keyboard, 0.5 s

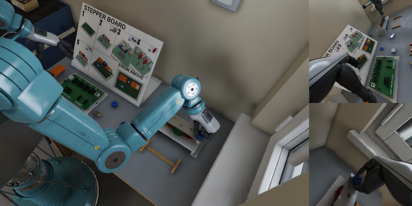R 218 667 349, 0 100 0, 80 0 -60, 10, tips 8 29 124, 20 64 126, 6 44 71. L -346 606 625, 0 100 0, -95 0 -31, 96, tips 15 12 123, 21 -106 124, 4 -106 125. Base. Camera 786, 6 81 58, 100 -7 0

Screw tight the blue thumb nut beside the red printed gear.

R> z7 thumb 1 -14 2 index -3 14 3
